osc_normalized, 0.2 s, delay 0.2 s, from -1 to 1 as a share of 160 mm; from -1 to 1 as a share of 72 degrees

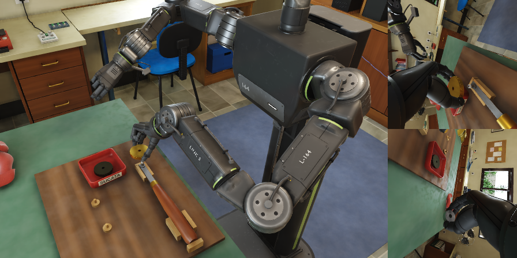R 484 -355 152, 51 -47 -72, 68 73 0, 21, tips 13 22 104, 20 56 106, 5 55 105, -8 36 47, -18 35 43. L 453 -99 94, 48 -5 -88, 9 100 0, 48, tips 13 -9 105, 20 -69 105, 6 -69 105, -8 -35 47, -18 -36 43. Base. Camera 684 566 723, -41 -67 -62, -86 51 1

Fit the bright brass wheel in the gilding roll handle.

[0.000, 0.000, 0.000, 0.000, 0.000, 0.000, 0.86, 0.000, 0.000, 0.000, 0.000, 0.000, 0.000, 0.000, 0.000, 0.000, 0.000, 0.000, 0.000, 0.000, 0.000, 0.000, 0.000, 0.000, 0.000, 0.000, 0.000, 0.000, 0.18, 0.000, 0.000, 0.000, 0.000, 0.000, 0.000, 0.000, 0.000, 0.000, 0.000, 0.000, 0.000, 0.000, 0.000, 0.000, 0.000, 0.000, 0.000]
